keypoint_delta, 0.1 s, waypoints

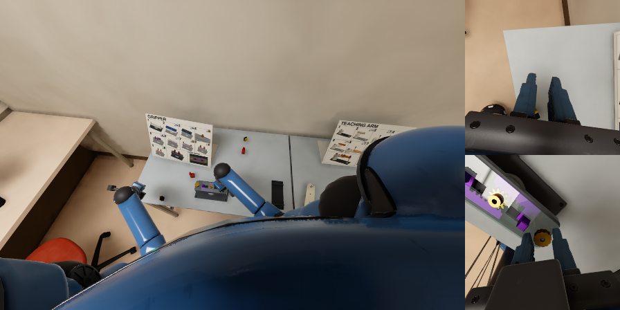R -45 846 274, 0 100 0, 72 0 70, 30. L -500 821 248, -31 88 36, 44 -20 87, 21. Base. Head -16 60. Camera 948, 0 87 50, 100 0 0

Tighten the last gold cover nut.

R500508499508501494492501508 L500500499503500501502500502 B500500500
